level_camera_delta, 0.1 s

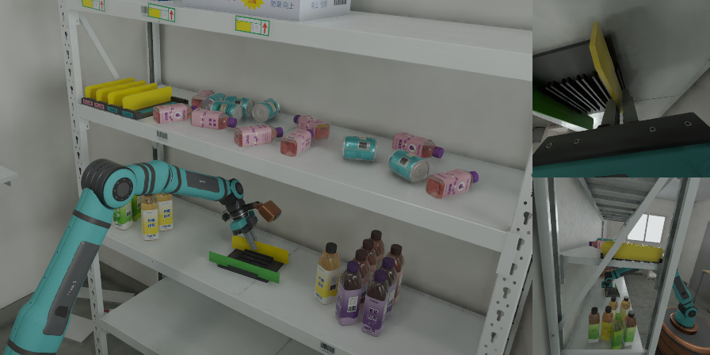R 4 1001 1663, 45 87 -22, 44 0 90, 7. Base. Camera 1043, 2 40 92, 100 -5 0

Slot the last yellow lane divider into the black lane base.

R500499500500501500493 B500500500
